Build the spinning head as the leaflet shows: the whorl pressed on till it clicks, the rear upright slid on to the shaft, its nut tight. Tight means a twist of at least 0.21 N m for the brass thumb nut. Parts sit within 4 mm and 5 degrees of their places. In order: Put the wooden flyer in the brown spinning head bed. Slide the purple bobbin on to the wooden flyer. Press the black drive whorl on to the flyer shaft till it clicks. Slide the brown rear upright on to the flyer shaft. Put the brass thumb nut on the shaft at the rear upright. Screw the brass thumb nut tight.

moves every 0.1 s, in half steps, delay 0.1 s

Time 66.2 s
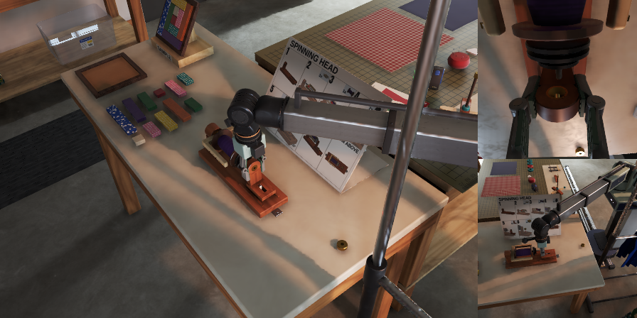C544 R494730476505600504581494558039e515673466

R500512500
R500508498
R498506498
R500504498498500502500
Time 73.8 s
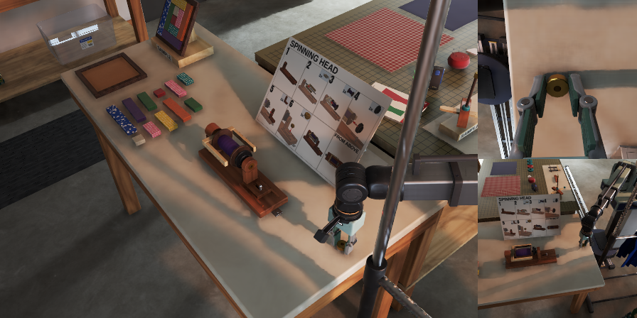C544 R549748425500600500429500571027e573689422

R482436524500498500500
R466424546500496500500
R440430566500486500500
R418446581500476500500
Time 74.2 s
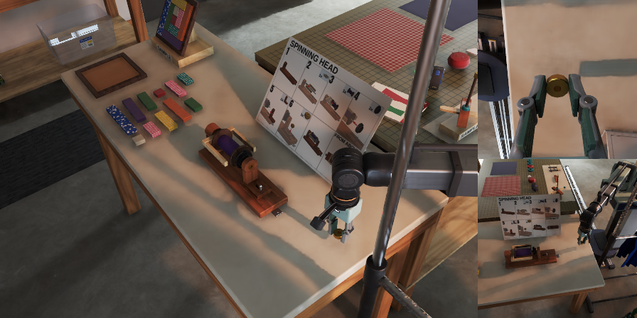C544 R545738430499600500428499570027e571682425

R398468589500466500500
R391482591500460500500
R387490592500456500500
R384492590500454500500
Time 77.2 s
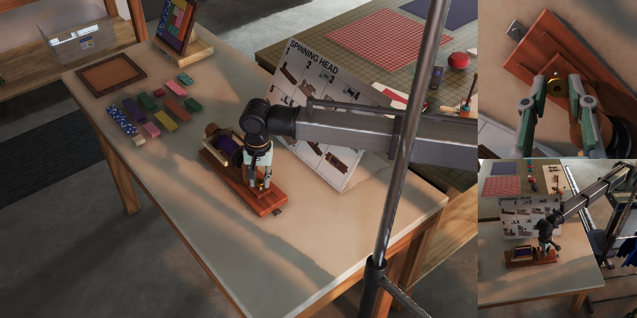C544 R498735471500600500401500517027e521678464

R500492500
R500486498
R502486498
hold
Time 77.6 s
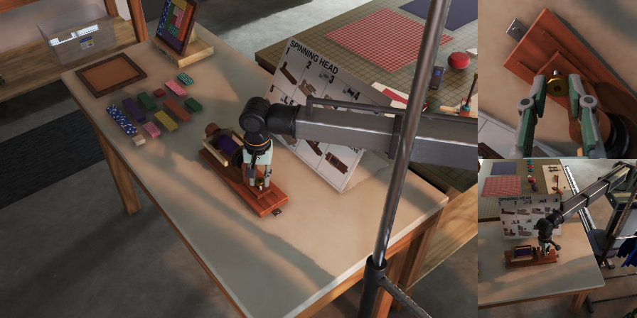C544 R497734471500600500401500517027e521678464

hold
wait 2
R500504500
R500508502
R500512502
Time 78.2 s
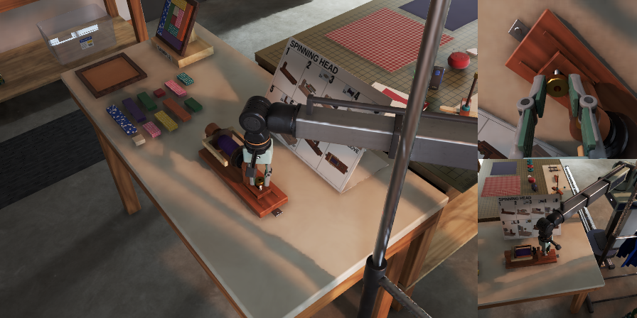C544 R498734471500600500401500517027e522677463

R500514502
R500514500
R500514500
R500514500
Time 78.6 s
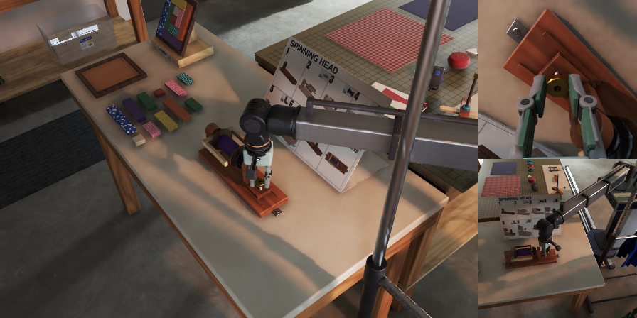C544 R498736471500600500401500517027e522679464

R500512500
R502508500
hold
hold
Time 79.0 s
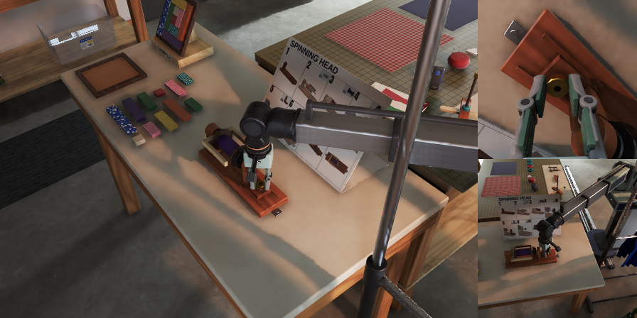C544 R498738471500600500401500517027e522681464

hold
R500500502500542500500
R500500502500586500500
R500500502500620500500
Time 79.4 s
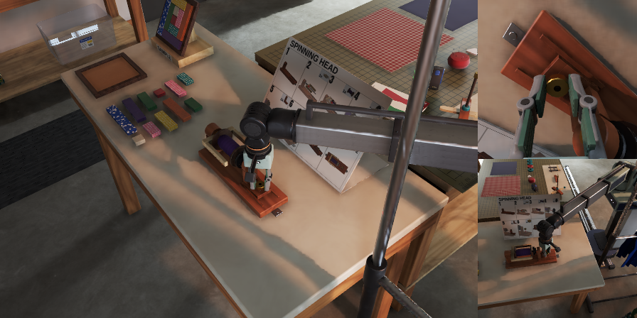C544 R498738471500600500404500526027e522681463

R500498502500632500500
R502498502500636500500
R502498500500638500500
R500498500500638500500
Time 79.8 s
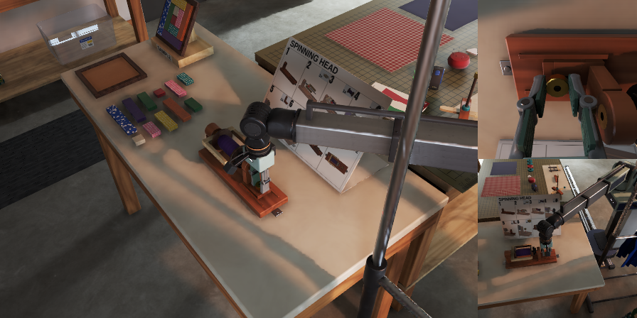C544 R498738471500600500446500584027e522681464

R500498500500636500500
R500498502500636500500
R500498502500636500500
R502498502500636500500
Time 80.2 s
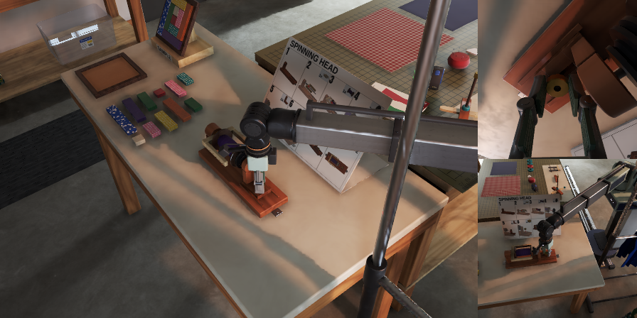C544 R498738471500600500520500598027e522681463

R502498502500636500500
R502498502500636500500
R500498500500636500500
R500496502500636500500
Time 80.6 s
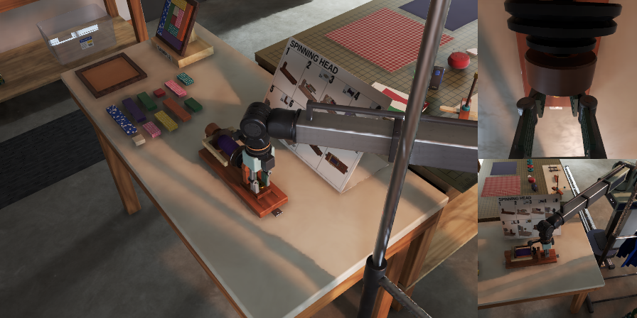C544 R498738471500600500583500556027e522681463

R500496502500636500500
R500496502500636500500
R500496502500636500500
R500496502500636500500
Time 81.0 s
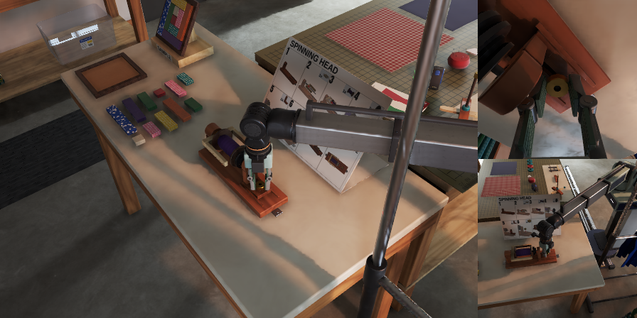C544 R498738471500600500599500483027e522681463

R500496502500636500500
R500496502500638500500
R500496502500638500500
R500496502500636500500
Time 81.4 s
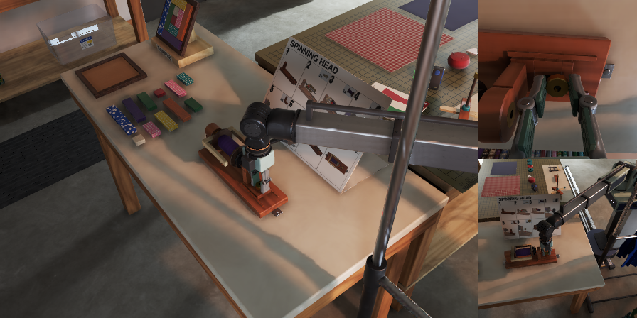C544 R498738471500600500559500419027e522681463

R500496502500622500514
R500496502500546500510
R500498502500460500500
R500502500500392500500
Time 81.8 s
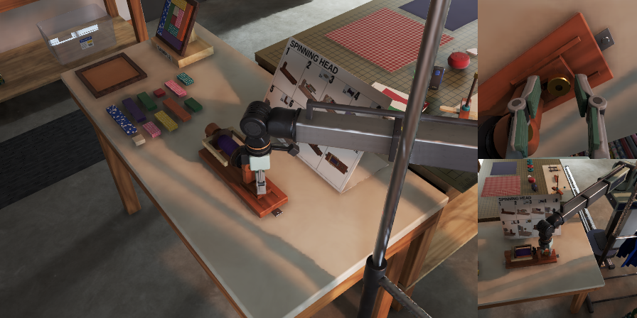C544 R498738471500600500509500400041e522681464

R500502498500364500500
R500500498500354500500
R500500498500352500500
R500500500500352500500
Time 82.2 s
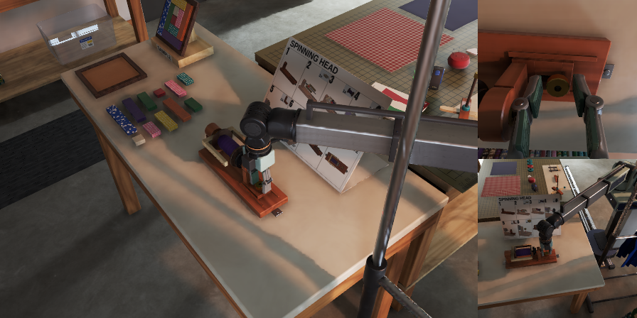C544 R498738471500600500574500433037e522681464

R500500500500352500500
R500500500500352500500
R498500500500352500500
R500500500500352500500
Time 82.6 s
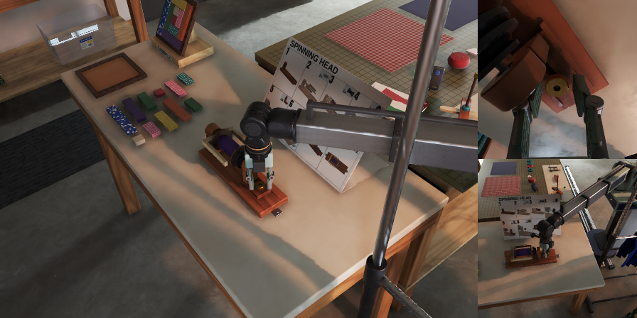C544 R498738471500600500599500510037e522681463

R500500500500352500500
R500498500500352500500
R500498500500352500500
R500500500500352500500
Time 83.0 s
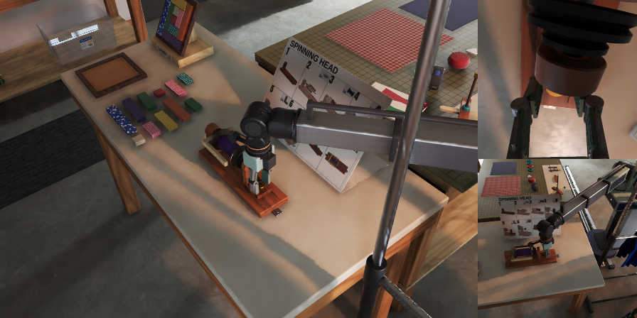C544 R498738471500600500559500581037e522681464

R500500500500352500500
R500502500500352500500
R500500500502352500500
R500500500502352500500
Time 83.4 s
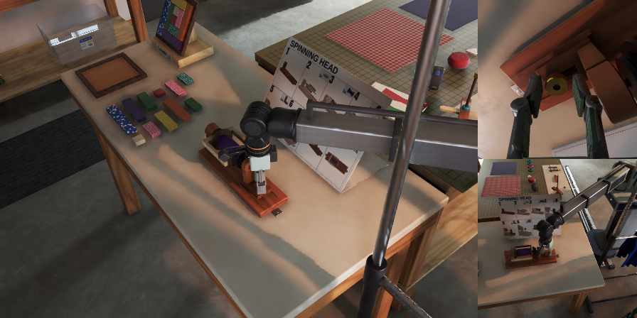C544 R498738471500600500480500598037e522681464

R500500500502352500500
R500500500500352500500
R500500500500352500500
R500500500500352500500
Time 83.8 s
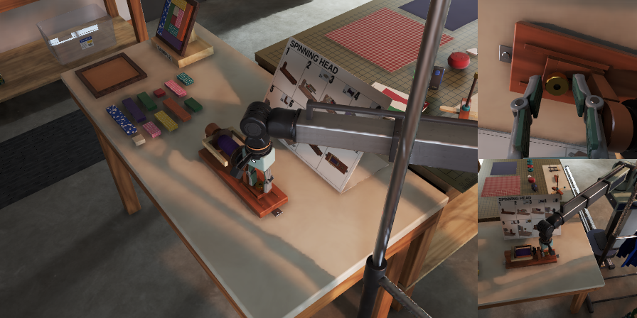C544 R498738471500600500414500550037e522681463

R500500500500360500500
R500500500500400500500
R500500500500444500500
hold
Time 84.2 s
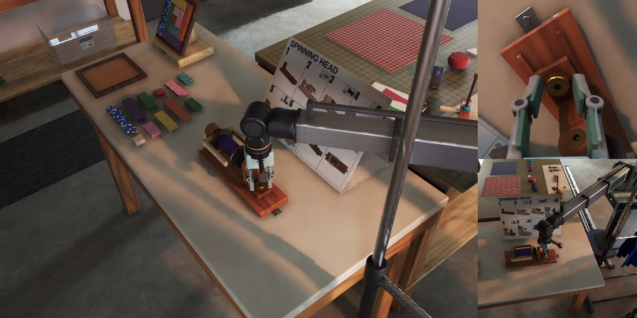C544 R498738471500600500402500482037e522681464

hold
hold
hold
R500500500500548500477
R500500500500594500500
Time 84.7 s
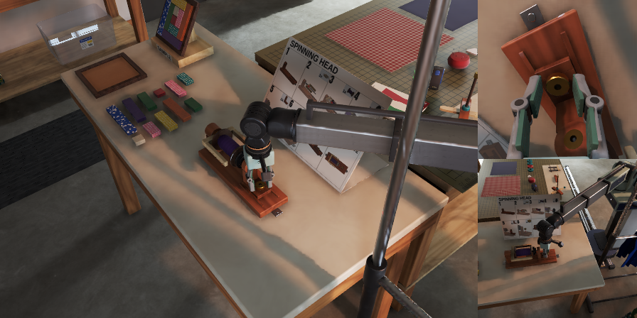C544 R498738471500600500403500477037e522681464

R500500500500632500500
R500500500500644500500
R500500500500646500500
R500500500500648500500
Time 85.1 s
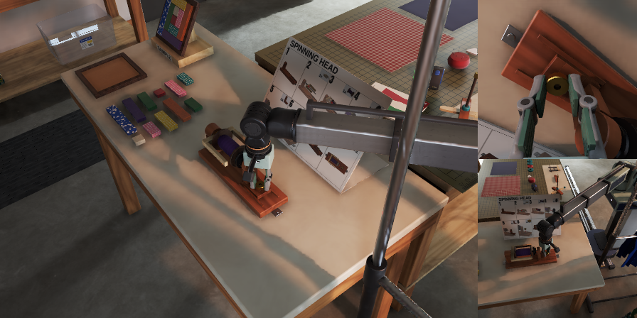C544 R498738471500600500407500536026e522681464

R500500500500648500500
R500500500500648500500
R500500500500648500500
R500500500500648500500
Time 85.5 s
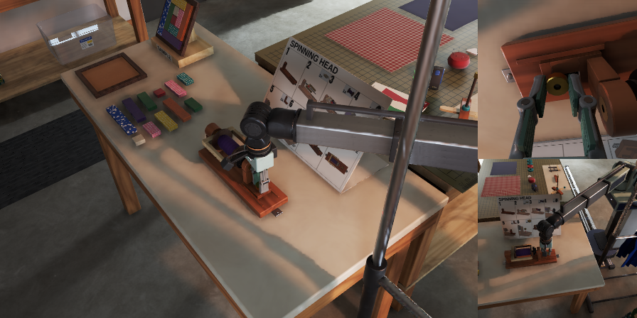C544 R498738471500600500464500593026e522681463

R500500502500648500500
R498500502500648500500
R498500502500648500500
R498500502500648500500
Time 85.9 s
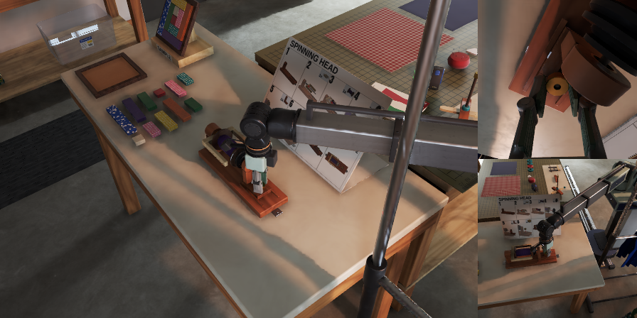C544 R498738471500600500545500589026e522681463

R498500502500648500500
R500500502500648500500
R500500502500648500500
R500500502500648500500
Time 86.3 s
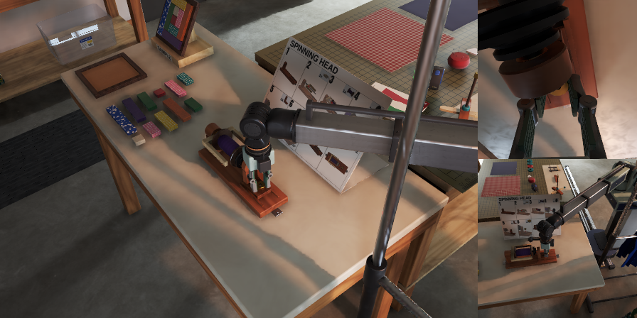C544 R498738470500600500596500526026e522681463

R500500502500648500500
R500500502500648500500
R500500504500648500500
R500502504500648500500
